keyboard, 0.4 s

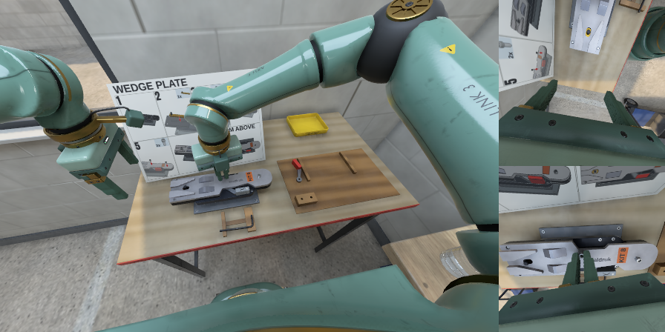R -77 394 275, 0 100 0, 93 0 36, 8. L -281 314 217, 0 100 0, 17 0 -98, 88. Base. Head -10 52. Camera 480, 0 79 62, 100 0 0

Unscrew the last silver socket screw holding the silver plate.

R> r1 q33 x8
